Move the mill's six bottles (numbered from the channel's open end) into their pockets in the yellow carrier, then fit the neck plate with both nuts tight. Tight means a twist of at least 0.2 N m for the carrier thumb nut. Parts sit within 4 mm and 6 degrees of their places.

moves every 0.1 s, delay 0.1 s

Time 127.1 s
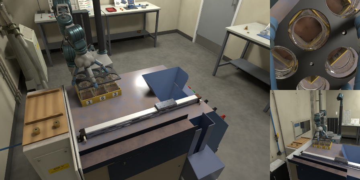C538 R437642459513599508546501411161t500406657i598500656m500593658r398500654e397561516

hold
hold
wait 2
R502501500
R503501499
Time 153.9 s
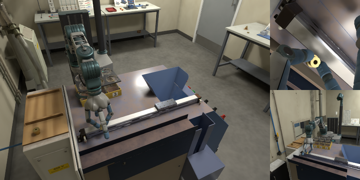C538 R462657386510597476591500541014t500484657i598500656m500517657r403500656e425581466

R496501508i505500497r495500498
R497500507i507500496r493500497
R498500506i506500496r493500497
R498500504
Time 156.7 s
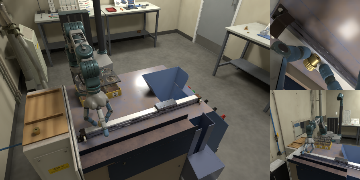C538 R459658390509598480591500541028t500477657i623500639m500523657r377500638e424579467

R501500499505500502500t500504501m500496501
R499500500503500501500t500503501
R499500501502500501500t500505500m500496500
Rt500506500m500495500
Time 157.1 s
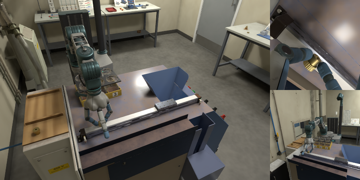C538 R459658390506599486591500541019t500481658i625500638m500519658r376500638e426583464

Rt500501500m500495500
Rt500502498i499500501m500495498r501500501
Rt500506496i495500505m500491494r504500503
Ri493500506m500491494r507500506
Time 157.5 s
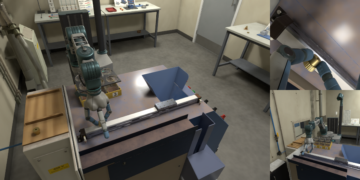C538 R459658390505599488591500541014t500483658i624500638m500516658r376500638e427583464

R500500499t500507497i493500506m500491495r507500506
Ri493500505r507500505
Ri493500505r507500505
R500499500i493500505r507500505
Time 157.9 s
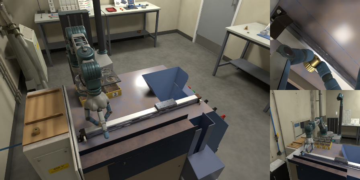C538 R459658390505599488591500541013t500484657i617500645m500516657r384500645e427583464

R500498501i493500505r507500505
R499497502501500500500i493500505r507500505
R498497504502500501500i493500504r507500504
R497498506504500502500
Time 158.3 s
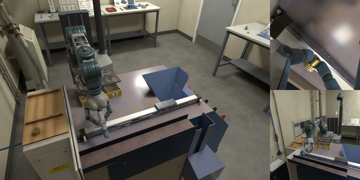C538 R459657391505599488591500541013t500484657i608500651m500516657r392500651e427583464

R497500507506500503500r504500502
R497501507507500503500i496500502r505500502
R497502506507500503500i495500502r505500502
R498503505505500502500
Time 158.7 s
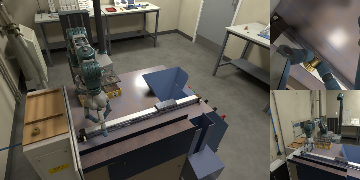C538 R458657393502600496591500541013t500484657i603500653m500516657r398500654e428585462

R498505504i496500502r502500501
R499506503
R499507503
R499508502
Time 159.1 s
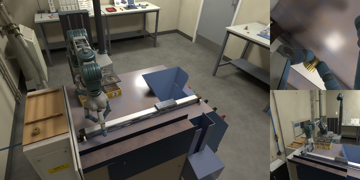C538 R457659395500600500591500541013t500484657i598500656m500516657r402500655e429586461

R500508500
R500506499
hold
hold
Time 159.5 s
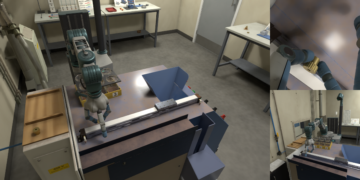C538 R457662396500600500591500541012t500485657i597500656m500516657r402500656e428586461

hold
R501503498
R501505497
R502506496
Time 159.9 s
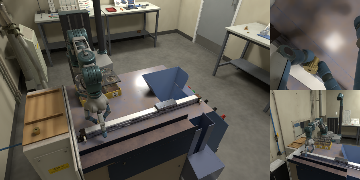C538 R457662396500600500591500541012t500485657i597500656m500516657r402500656e428586461

R502505495
R503504495
R503503494
hold
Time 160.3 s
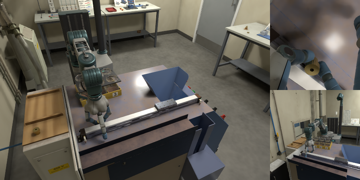C538 R457665396500600501591500541011t500485657i597500656m500516657r402500656e429588460

R502500496
R501499498
R499499501
R497499506
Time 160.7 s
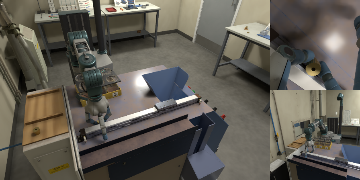C538 R457666395500600501591500541011t500485657i597500656m500516657r402500656e429588460

R495501511e491491508
R494504514e490491509
R493506514
R495506511
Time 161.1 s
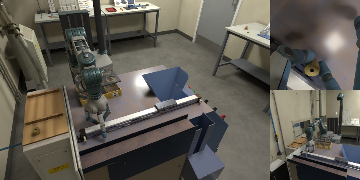C538 R455666399500600500591500541011t500485657i597500656m500515657r402500656e426584463

R497505508
R498504505t500504499i501500499m500492497
Rt500505498m500491496r503500501
Rr505500503
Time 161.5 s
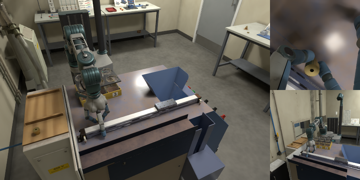C538 R454668402500600499591500541011t500485657i597500656m500515657r397500653e424582465

hold
hold
R500503500
R500504499
R501505499
